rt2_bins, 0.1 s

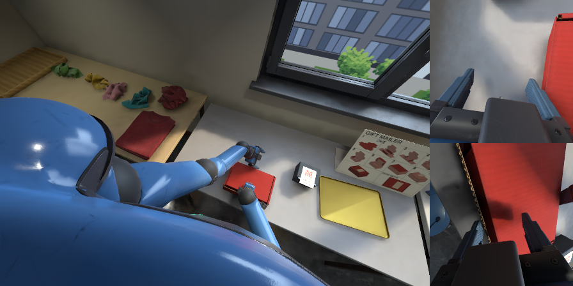R 396 -18 851, 42 1 -91, 91 1 42, 70. L 613 -27 845, 35 -50 -80, -92 -2 -39, 94. Base. Camera 94 30 1746, 48 23 -85, 43 -90 0

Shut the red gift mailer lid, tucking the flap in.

0 128 128 128 128 128 128 65 127 128 128 128 128 128 0 128 128 128
